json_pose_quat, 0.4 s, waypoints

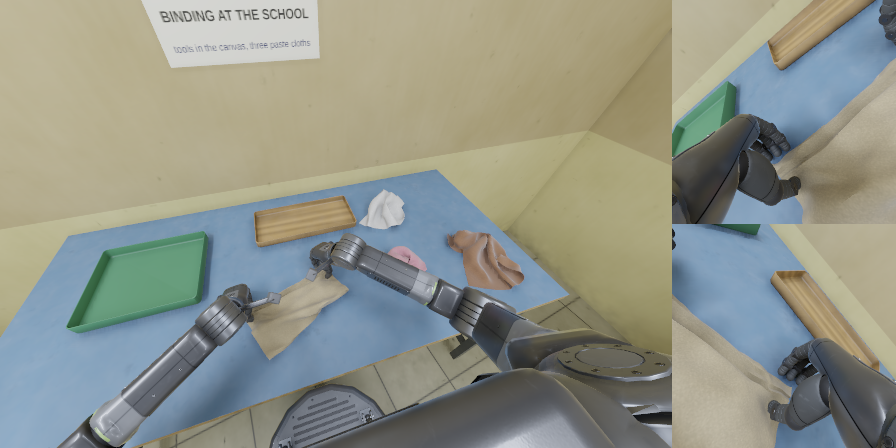R 473 -91 17, 0 0 -100, 92 38 0, 37, tips 15 21 124, 21 72 125, 4 73 125, -13 73 121, -28 74 109. L 401 141 17, 0 0 -100, -99 -13 0, 37, tips 15 -21 125, 21 -72 125, 4 -73 125, -13 -72 122, -27 -76 109. Base. Camera 70 -22 663, 66 -19 -73, -27 -96 0
{"right": {"position": [0.473, -0.091, 0.017], "rotation": [0.002, -0.555, -0.832, 0.001], "gripper": 0.037, "thumb": [0.015, 0.021, 0.124], "index": [0.021, 0.072, 0.125], "middle": [0.004, 0.073, 0.125], "ring": [-0.013, 0.073, 0.121], "little": [-0.028, 0.074, 0.109]}, "left": {"position": [0.401, 0.141, 0.017], "rotation": [0.001, -0.751, 0.661, -0.001], "gripper": 0.037, "thumb": [0.015, -0.021, 0.125], "index": [0.021, -0.072, 0.125], "middle": [0.004, -0.073, 0.125], "ring": [-0.013, -0.072, 0.122], "little": [-0.027, -0.076, 0.109]}, "base": [0.000, 0.000, 0.000]}

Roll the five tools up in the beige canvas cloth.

{"right": {"position": [0.473, -0.091, 0.016], "gripper": 0.026, "thumb": [0.015, 0.025, 0.124], "index": [0.021, 0.065, 0.125], "middle": [0.004, 0.067, 0.125], "ring": [-0.013, 0.066, 0.121], "little": [-0.028, 0.067, 0.109]}, "left": {"gripper": 0.024, "thumb": [0.015, -0.027, 0.125], "index": [0.021, -0.065, 0.125], "middle": [0.004, -0.065, 0.125], "ring": [-0.013, -0.065, 0.122], "little": [-0.027, -0.071, 0.109]}}
